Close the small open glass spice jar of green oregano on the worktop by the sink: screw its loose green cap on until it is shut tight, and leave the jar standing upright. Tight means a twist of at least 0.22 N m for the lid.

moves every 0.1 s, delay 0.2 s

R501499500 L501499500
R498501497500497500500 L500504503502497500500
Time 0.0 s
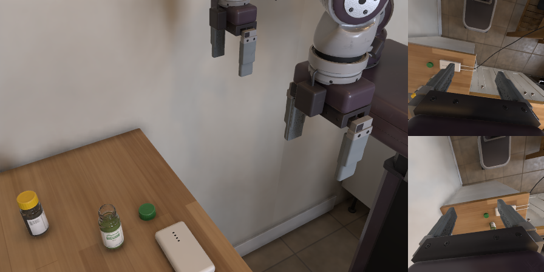C537 R514594439500600500551500414094e563487441 L542591359500600500551500414094e595490360

R494505494500491500500 L497512509506494500500
R488510490500483500500 L493522517510489500500
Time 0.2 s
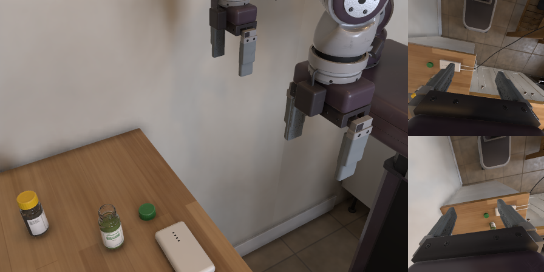C537 R514594438500600500553500415094e562487441 L541592360500600501553501415094e595490360

R482515486500477500500 L489529524514484500500
R479518484500474500500 L484533528517480500500
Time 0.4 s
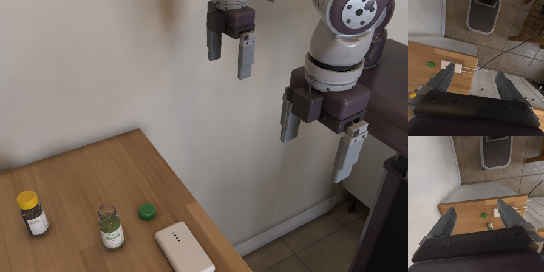C537 R511596436500600500563500422094e558488440 L540596363500600508559507420094e591492360

R479519483500473501500 L480532528518479501500
R480518482499472501500 L478530527519479501500
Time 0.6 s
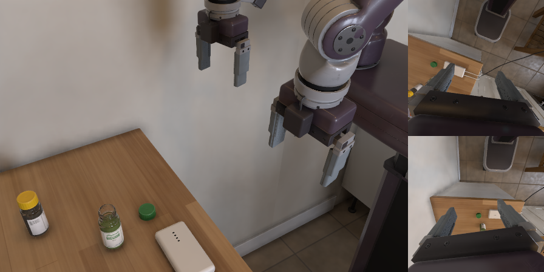C537 R507600433501600500577500436094e551491438 L536604370498598520570515431094e584496359

R480518483499472501500 L476528525519479501500
R480518483499473501500 L474526523519478502500
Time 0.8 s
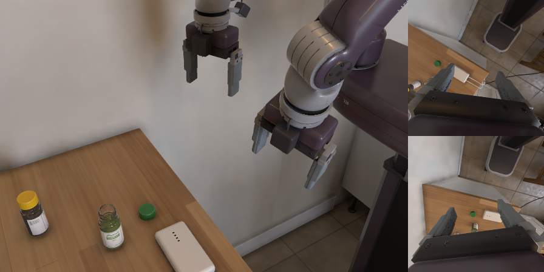C537 R502605429501600500589499454094e545493436 L531611376494594532580524445094e577501359

R480519483500473501500 L471524523519478502500
R479520482500473501500 L469522520519479501500
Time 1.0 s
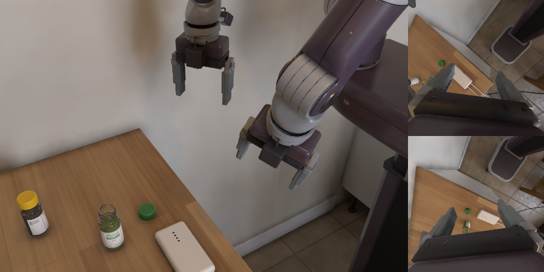C537 R497609425501600500596499473094e539497434 L525617381487589543588531463094e570507358

R478520482499474501470 L467521515519479501484
R477520482499474501500 L466519511519478502500
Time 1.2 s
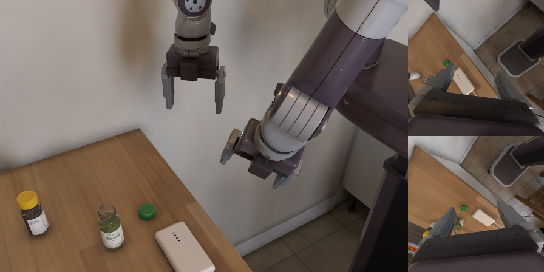C537 R492614421501600500600499493094e533501431 L518622385480583552592534481094e565515357

R478519482500475501500 L466518509518478502500
R479520482500475501500 L465518505518478501500
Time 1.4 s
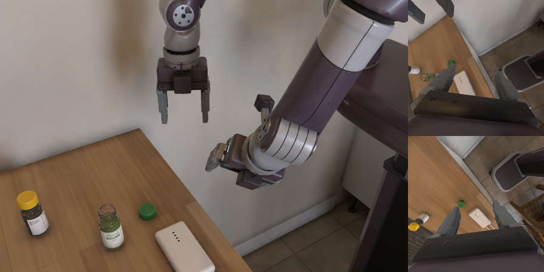C537 R487618417501600500599499513064e528505428 L510627388470575559593536502078e560522356

R479521483499475501500 L464517501519478501500
R480523484499475501500 L462517496519478502500
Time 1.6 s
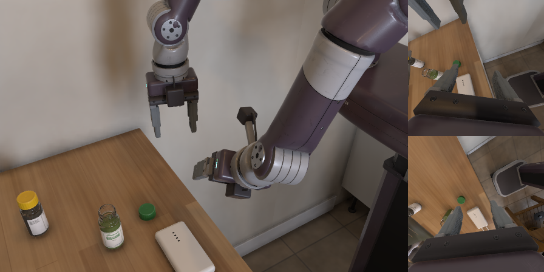C537 R482623413501600501595499532064e523510425 L502631389460567563591534521078e556530355

R482524484500475501500 L461517491518478502500
R483525485500475501500 L463517487518478501500
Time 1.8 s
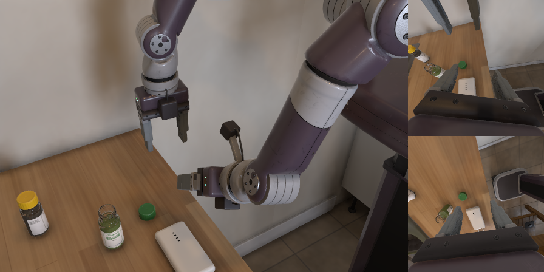C537 R478628409501600500587499549064e519516423 L494635389450557564586531540078e553539354

R485526486499476501500 L465517484518478501500
R487528488499477501500e491517495 L466518482518478501500e498546497
